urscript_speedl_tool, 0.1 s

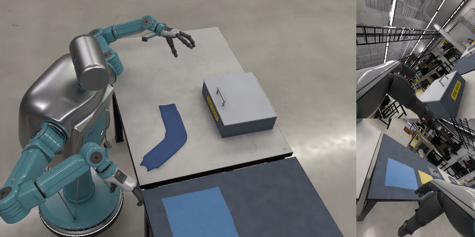R -103 1225 720, 0 100 0, 92 0 -39, 93, tips 15 -7 124, 22 101 125, 4 101 125. L 101 1178 1476, 59 64 -48, -57 76 31, 96, tips 15 13 123, 21 -104 125, 4 -106 126. Base. Camera 1379, 5 75 66, 100 -6 0

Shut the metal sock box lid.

halt
